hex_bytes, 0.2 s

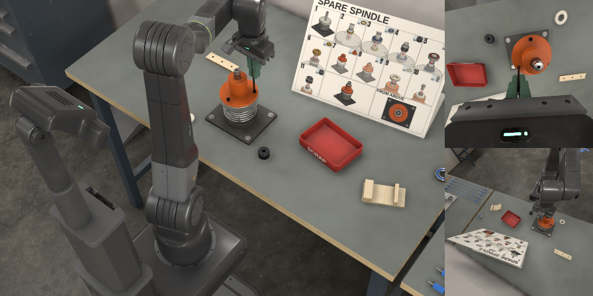R -10 1154 1175, 0 100 -1, -72 0 69, 4. Base. Camera 1349, -7 78 62, 100 9 0

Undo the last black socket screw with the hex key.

80B81C7FF80F7FF267FF8800800800
